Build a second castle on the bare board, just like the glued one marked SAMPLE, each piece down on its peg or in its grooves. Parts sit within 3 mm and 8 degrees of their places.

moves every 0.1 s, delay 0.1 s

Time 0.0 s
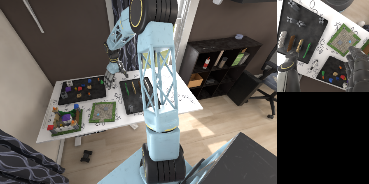C545 R461659443500600500421500438152t500408676i530590678m500590678r470590678e513524363

hold
Ri500503499r500503499
Ri500513494r500513494
Ri500520490r500520490
Ri500527483r500527483
Ri500521485r500521485
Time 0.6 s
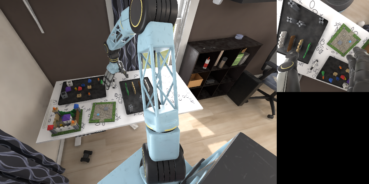C545 R461659443500600500421500438152t500407676i530610668m500590678r470610668e513524363

Ri500513489r500513489
Ri500507494r500507494
hold
hold
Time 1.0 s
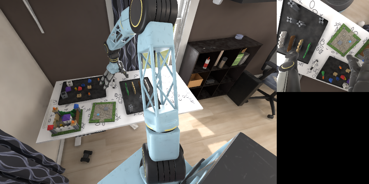C545 R461659443500600500421500438152t500407676i530625657m500590678r470625657e513524363

R502502498t500504500m500497500
R505504496t500505500m500495500
R509508492t500508500m500492500
R512512488500501500500t500509500m500491500
R516517483t500510500m500490500
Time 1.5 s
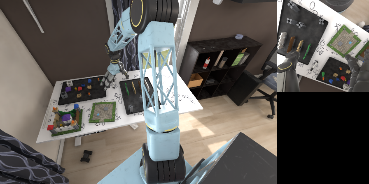C545 R464661441500600500421500438145t500415676i530625657m500582679r470625657e514523362

R520521480500501500500t500509499m500490499
R524524477500502500500t500507499m500490499
R526527475500502500500t500506500m500490500
R526529474500502500500t500506500m500490500
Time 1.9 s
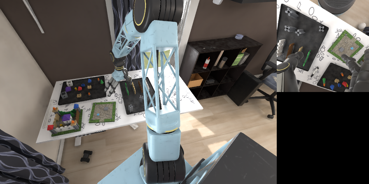C545 R473671432500600500420500440121t500425676i530625657m500569678r470625657e516521360

R525530474500502500500t500507500m500489500
R522531478500502500500t500508500m500489500
R518532483500502500500t500509500m500489500
R511531489t500509500m500489500
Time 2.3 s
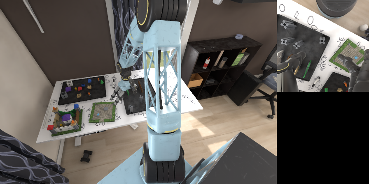C545 R483684422500600500418500443100t500433676i530625657m500556678r470625657e518523363

R504528494t500509500m500489500
R500521498t500509500m500489500
R500514500500501500500t500509500m500489500
R500508499t500509500m500495500
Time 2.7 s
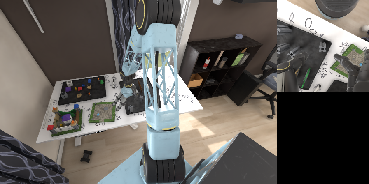C545 R485695419500600500418500443077t500443676i530625657m500543678r470625657e516528368

Rt500509500m500495500
Rt500510500
Rt500511500m500497500
Rt500507500m500499500
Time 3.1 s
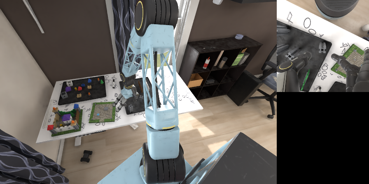C545 R485697419500600500417500444060t500453676i530625657m500537678r470625657e516528369

Rt500506499i500497503m500488498r500497503
Rt500502499i500500501m500499500r500500501
R500502500t500504499m500501500
R500505500i500499500m500497500r500499500
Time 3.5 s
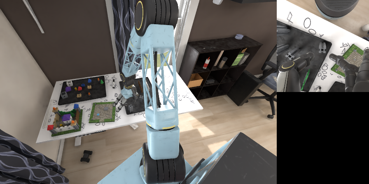C545 R485697419500600500417500444049t500460676i530624657m500532678r470624657e515528369

R500511501t500508499i500497503m500487497r500497503
R501516501t500502500i500502498m500500501r500502498
R501520500i500504496m500502501r500504496
R500522500t500501501m500507502
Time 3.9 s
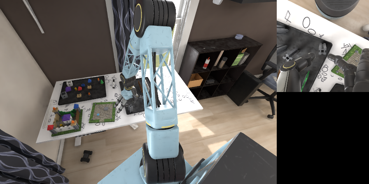C545 R485702419500600500417500444040t500464675i530622659m500528677r470622659e514532373

R500522499
R499519500
R500515500m500501500
R501510500
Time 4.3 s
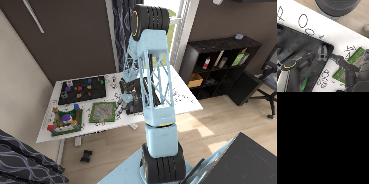C545 R485711419500600500417500444044t500465676i530625657m500532678r470625657e511537379

R500506500
hold
R500500500
hold
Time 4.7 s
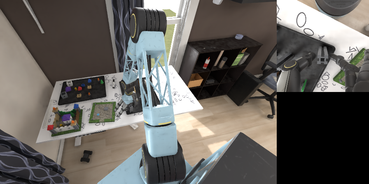C545 R485714419500600500417500444044t500465676i530625657m500532678r470625657e510539380

Rt500501500m500499500
Rm500498500
Rt500505499i500498502m500493498r500498502
Rt500502500i500500501m500498500r500500501
Rt500503499m500495499
Rt500506499i500495504m500491498r500495504
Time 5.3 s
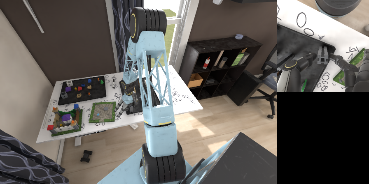C545 R485713419500600500417500444037t500468676i530625657m500528678r470625657e510538380

Rt500503500i500500499m500499500r500500499
Rt500503500i500502498m500497500r500502498
Rt500507499i500502498m500491498r500502498
Rt500502501i500506495m500499501r500506495
